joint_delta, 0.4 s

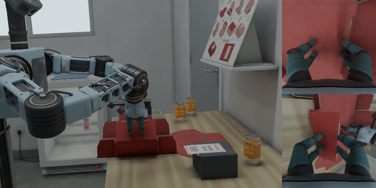R joints 60 55 -58 109 97 -78 -41, 459 -134 114, 2 52 -86, 3 85 52, 30, tips 19 -23 131, 19 23 131, -19 23 131, -19 -23 131. L joints 82 22 -95 88 -97 82 154, 481 52 17, 0 0 -100, 4 100 0, 63, tips 19 40 131, 19 -40 131, -19 -40 131, -19 40 131. Torso joints 655. Base. Camera 429 -1242 433, 5 98 -18, 100 -6 -5

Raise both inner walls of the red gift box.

R502417471483468556547489t500505499i500491497m500491498r500509498 L498492495491497503500502t500500500i500499500m500499500r500500500 B500500500
